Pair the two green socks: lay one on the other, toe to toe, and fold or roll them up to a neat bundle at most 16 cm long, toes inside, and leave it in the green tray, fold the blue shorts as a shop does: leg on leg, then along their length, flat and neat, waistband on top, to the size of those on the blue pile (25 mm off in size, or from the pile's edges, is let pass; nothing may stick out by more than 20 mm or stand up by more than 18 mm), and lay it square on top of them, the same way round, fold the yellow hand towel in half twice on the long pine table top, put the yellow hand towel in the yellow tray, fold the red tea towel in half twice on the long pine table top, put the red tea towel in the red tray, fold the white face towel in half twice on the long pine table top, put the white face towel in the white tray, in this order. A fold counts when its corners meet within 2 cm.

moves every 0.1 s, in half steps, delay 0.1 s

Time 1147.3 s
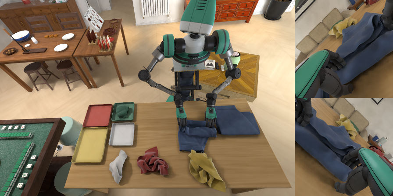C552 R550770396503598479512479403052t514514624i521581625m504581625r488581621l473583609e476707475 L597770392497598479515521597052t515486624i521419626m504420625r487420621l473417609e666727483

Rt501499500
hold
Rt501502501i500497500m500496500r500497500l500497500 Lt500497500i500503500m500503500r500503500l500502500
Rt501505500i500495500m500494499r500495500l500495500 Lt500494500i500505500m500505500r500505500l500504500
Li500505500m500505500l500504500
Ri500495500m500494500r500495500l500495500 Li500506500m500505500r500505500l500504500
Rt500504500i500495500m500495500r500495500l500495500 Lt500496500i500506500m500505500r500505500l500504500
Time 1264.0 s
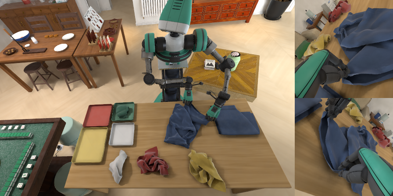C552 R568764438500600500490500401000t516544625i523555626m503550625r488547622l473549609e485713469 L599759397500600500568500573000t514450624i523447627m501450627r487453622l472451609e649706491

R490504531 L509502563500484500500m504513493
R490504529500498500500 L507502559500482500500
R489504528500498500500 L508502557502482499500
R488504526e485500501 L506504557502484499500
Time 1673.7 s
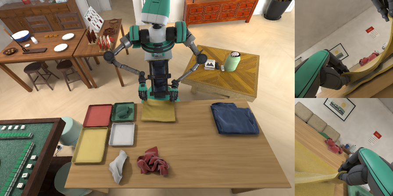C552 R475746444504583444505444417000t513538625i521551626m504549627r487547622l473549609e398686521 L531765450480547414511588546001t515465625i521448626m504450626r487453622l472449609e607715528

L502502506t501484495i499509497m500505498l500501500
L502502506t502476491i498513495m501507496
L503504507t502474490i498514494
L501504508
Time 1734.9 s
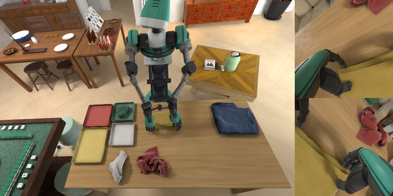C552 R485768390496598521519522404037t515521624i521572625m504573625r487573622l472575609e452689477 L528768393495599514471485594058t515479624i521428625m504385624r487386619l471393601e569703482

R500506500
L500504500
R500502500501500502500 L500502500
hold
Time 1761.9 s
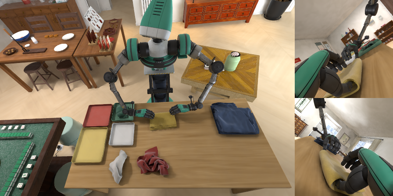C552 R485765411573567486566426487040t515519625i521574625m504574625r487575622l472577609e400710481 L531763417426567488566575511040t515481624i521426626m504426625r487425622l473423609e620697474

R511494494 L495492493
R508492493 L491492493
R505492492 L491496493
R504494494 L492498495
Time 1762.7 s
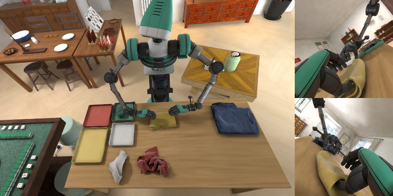C552 R487763408573567486566426487040t515519625i521574625m504574625r487575622l472577609e402710479 L529761415426567488566575511040t515481624i521426626m504426625r487425622l473423609e619697473

hold
R499498498 L499500498
R501498497 L499500496
R502496493 L497498493
R503496490 L498496488
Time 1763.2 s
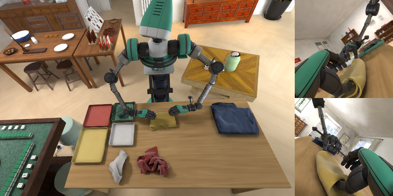C552 R488762408573567486566426487040t515519625i521574625m504574625r487575622l472577609e402710479 L528761414426567488566575511040t515481624i521426626m504426625r487425622l473423609e619697472

R504494488 L499496485
R506494487 L500498483
R505494485 L497498482
R504496483 L497498482
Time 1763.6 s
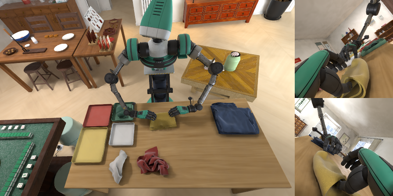C552 R489761405573567486566426487040t515519625i521574625m504574625r487575622l472577609e403710477 L528761411426567488566575511040t515481624i521426626m504426625r487425622l473423609e617697471

R504496483 L499500481
R503498484 L499500481
R501498485 L498500484
R503498484 L500500483
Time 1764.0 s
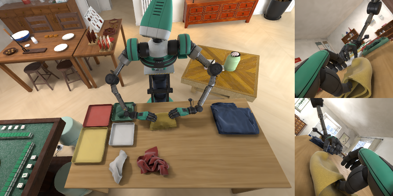C552 R489761402573567486566426487040t515519625i521574625m504574625r487575622l472577609e405710475 L528761407426567488566575511040t515481624i521426626m504426625r487425622l473423609e615698468

R503498484 L499500481
R503498486 L499500481
R502498489 L501500485
R501500491 L502500489
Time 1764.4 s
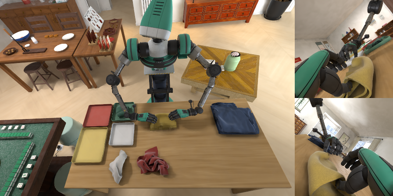C552 R490761398573567486566426487040t515519625i521574625m504574625r487575622l472577609e407710473 L528761403426567488566575511040t515481624i521426626m504426625r487425622l473423609e613698466

R499500492 L499500492
R500500494 L500500494
hold
hold
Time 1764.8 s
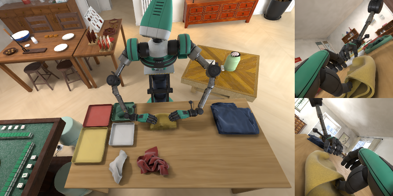C552 R490761397573567486566426487040t515519625i521574625m504574625r487575622l472577609e408711471 L528761401426567488566575511040t515481624i521426626m504426625r487425622l473423609e612699465

hold
hold
hold
L501500502
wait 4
R498498501 L502500499
R497498499 L504500500
R496500500 L504500500
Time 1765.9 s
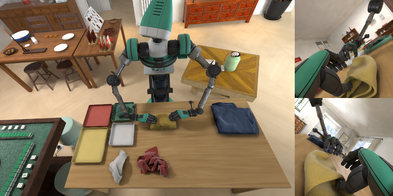C552 R490761397573567486566426487040t515519625i521574625m504574625r487575622l472577609e408711471 L528761401426567488566575511040t515481624i521426626m504426625r487425622l473423609e612699465

R493500498 L507498502
R490500497 L509498501
R490500497 L508498499
R491500499 L508498499
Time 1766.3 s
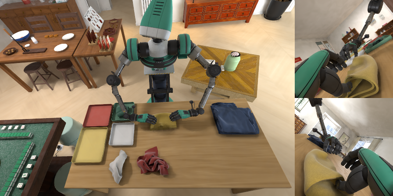C552 R488761396573567486566426487040t515519625i521574625m504574625r487575622l472577609e408710471 L530761402426567488566575511040t515481624i521426626m504426625r487425622l473423609e612698466

R493500498 L506498500
R495500498 L504500500
R497498499 L504500500
R497498499
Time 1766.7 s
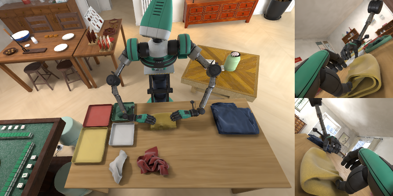C552 R487761396573567486566426487040t515519625i521574625m504574625r487575622l472577609e408710471 L531761401426567488566575511040t515481624i521426626m504426625r487425622l473423609e613698466

hold
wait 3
R498500501
hold
R496500500 L503500501
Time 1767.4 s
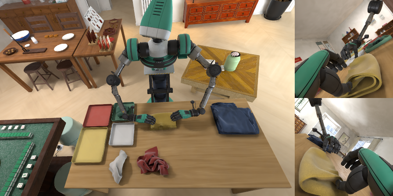C552 R486761396573567486566426487040t515519625i521574625m504574625r487575622l472577609e408710471 L531761401426567488566575511040t515481624i521426626m504426625r487425622l473423609e613698466

R491500499 L506500500
R489500500 L508500499
R487500500 L509500501
R485500499 L511500500
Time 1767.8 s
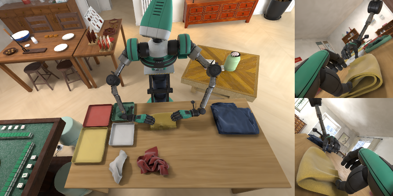C552 R485761396573567486566426487040t515519625i521574625m504574625r487575622l472577609e408710471 L532761401426567488566575511040t515481624i521426626m504426625r487425622l473423609e613698466

R483500500 L513500501
R483500500 L515500501
R483500500 L515498501
R481498501501502502500 L517496500
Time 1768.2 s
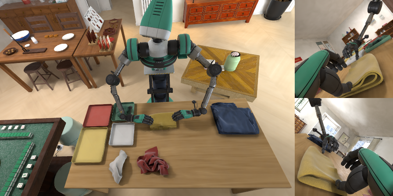C552 R481761396573567486566426487040t515519625i521574625m504574625r487575622l472577609e407709472 L535761401426567488566575511040t515481624i521426626m504426625r487425622l473423609e614698467

R478492504501504502500 L522494500501496497500
R476488509501508504500 L526492501500492496500
R472486510502510506500 L529488504500490494500
R468484512500512506500 L532486505502488493500
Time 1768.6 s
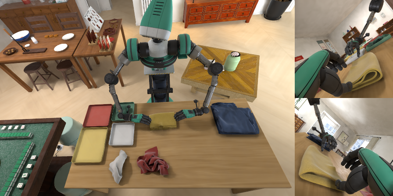C552 R477760396571568484566427485040t515519625i521574625m504574625r487575622l472577609e403708475 L540760401428568486567573513040t515481624i521426626m504426625r487425622l473423609e616696469

R470482511500512506500 L531488503502488495500
R476484511501510504500 L529490502500490496500
R484488508501508502500 L520492503501492497500
R489494504501504502500 L513494501
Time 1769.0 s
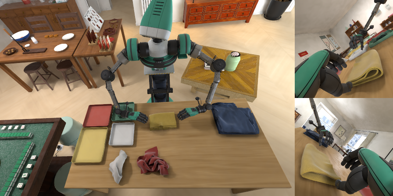C552 R471756398567571479568430479040t515519625i521574625m504574625r487575622l472577609e396703481 L546758402432571481568570519040t515481624i521426626m504426625r487425622l473423609e622692474

R494496502
L502500499499500498500
hold
hold
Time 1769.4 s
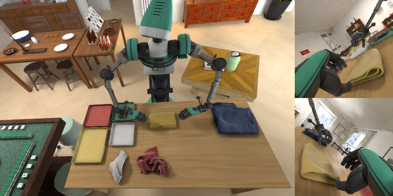C552 R469756399566572478568430477040t515519625i521574625m504574625r487575622l472577609e395702482 L548757402433572480569570521040t515481624i521426626m504426625r487425622l473423609e623691475

R500502504 L498502505
R502506510499498498500 L495504508501502502500
R502510516499494496500 L489510517500506504500
R502514523499490496500 L486514525498510505500
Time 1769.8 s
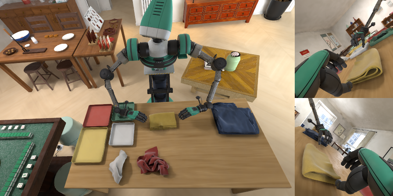C552 R469756400566571478568430478040t515519625i521574625m504574625r487575622l472577609e394702483 L548758403433572480569570521040t515481624i521426626m504426625r487425622l473423609e623691476

R504520528500488496500 L482518532498512505500
R507522531500488494500 L480518533500512506500
R511520530498488494500 L480516531500512506500
R514518525498490494500 L479512525500510504500
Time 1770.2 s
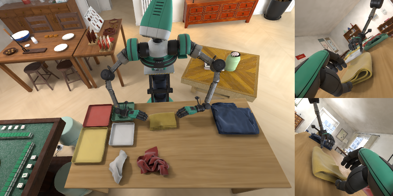C552 R470760406570569483567427483040t515519625i521574625m504574625r487575622l472577609e396705483 L544761409429569485567573515040t515481624i521426626m504426625r487425622l473423609e622694475

R513516519 L482510520499506503500
R516512513 L484508514
R519508512500498500500 L484504508
R521508509 L485504506
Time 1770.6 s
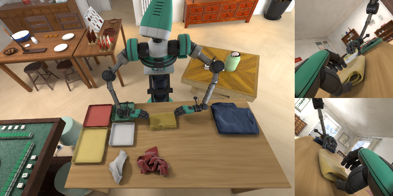C552 R473763410573567485566426487040t515519625i521574625m504574625r487575622l472577609e397707483 L540764413427567488566574511040t515481624i521426626m504426625r487425622l473423609e620696475

R522506507 L486504503
R522506507 L486502503
R519504506 L486500503
R518502504 L488500502
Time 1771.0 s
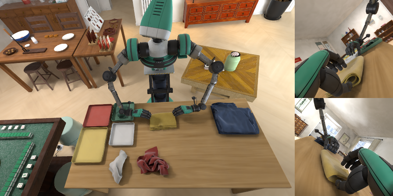C552 R478765412573567486566426487040t515519625i521574625m504574625r487575622l472577609e398708483 L537764414427567488566574511040t515481624i521426626m504426625r487425622l473423609e620697474

R518500504 L488500502
R517500504 L488500502
R516498503 L487500500
R515498501 L487500500
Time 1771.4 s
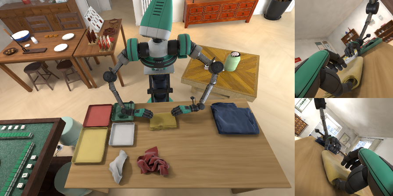C552 R482765413573567486566426487040t515519625i521574625m504574625r487575622l472577609e399709483 L534765415427567488566574511040t515481624i521426626m504426625r487425622l473423609e619698474

R515498501 L487498500
R513498500 L489498500
R513498500 L489498500
R515498499 L489500500
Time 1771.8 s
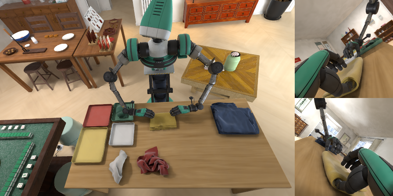C552 R485765413573567486566426487040t515519625i521574625m504574625r487575622l472577609e400710483 L531765415427567488566574511040t515481624i521426626m504426625r487425622l473423609e619698474

R514498497 L489500500
R511498496 L491500499
R507498497 L492500501
R506500498 L492500501
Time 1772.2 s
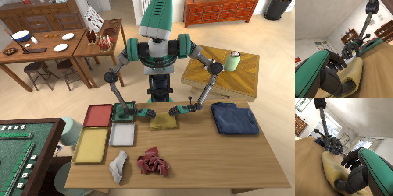C552 R488765412573567486566426487040t515519625i521574625m504574625r487575622l472577609e401711482 L529765415427567488566574511040t515481624i521426626m504426625r487425622l473423609e618699473

R504500499 L494498500
R502500499
hold
hold
